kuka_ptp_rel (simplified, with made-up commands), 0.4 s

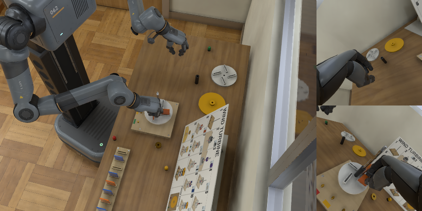R joints 9 28 -43 113 14 -57 20, 503 -38 120, 8 7 -99, 82 56 11, 0, tips 17 39 123, 24 54 124, 6 53 124, -14 43 56. L joints -10 47 -32 132 -5 -84 75, 434 260 157, 3 2 -100, -88 -47 -3, 14, tips 17 -32 123, 25 -62 124, 6 -63 124, -13 -40 67. Torso joints 756. Base. Camera 904 -566 1337, -29 40 -87, 84 55 -2

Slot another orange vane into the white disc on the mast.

R: PTP_REL {A1 10.45, A2 8.13, A3 -2.09, A4 -3.65, A5 27.29, A6 5.29, A7 -21.88}
L: PTP_REL {A1 -0.13, A2 0.07, A3 0.09, A4 0.07, A5 0.01, A6 0.09, A7 0.01}
L: GRIP(14.6)
